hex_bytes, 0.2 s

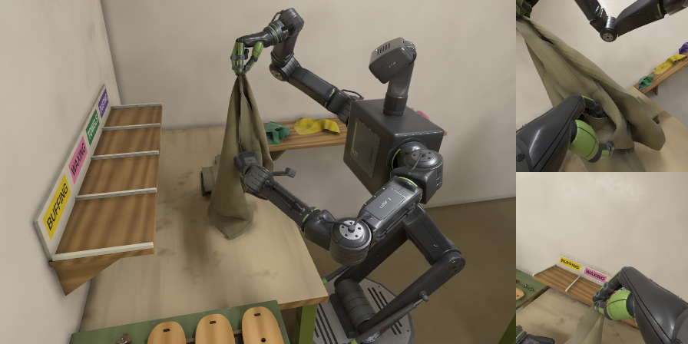R -49 302 1077, -32 85 -41, -89 -42 -19, 0, tips 14 39 126, 24 49 125, 7 52 128, -10 43 56, -22 42 51. L -25 629 1036, -13 81 57, 19 59 -79, 43, tips 15 -18 125, 24 -76 126, 6 -76 125, -10 -40 66, -22 -39 60. Base. Camera 844, 0 52 85, 100 -1 0

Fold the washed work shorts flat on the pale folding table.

800800800800800800FF48008008008008008008008008008008008008008008008007FC7F58008008008C2800800800800800800800800800800800800800800800800800800
